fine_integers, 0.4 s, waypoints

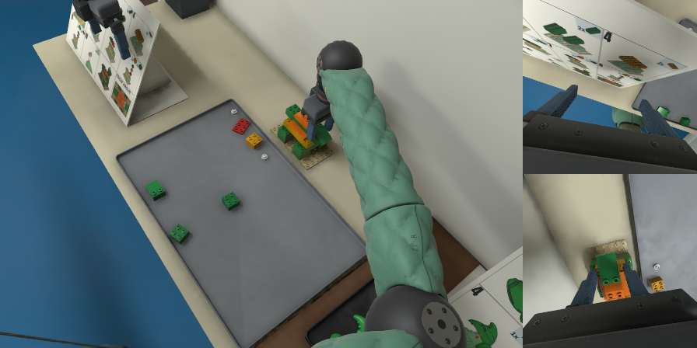R 919 3 880, 0 0 -100, -99 16 0, 46. L 671 465 996, 0 0 -100, 0 -100 0, 110. Camera 383 -284 1594, 41 35 -84, 71 -70 5
91926,286,87977,20350,-23924,-48,4633,67084,46546,99641,31401,-1,-36,11000

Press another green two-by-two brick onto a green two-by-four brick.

91859,300,89743,20343,-23951,-60,4633,67080,46554,99634,31400,1,-43,11000
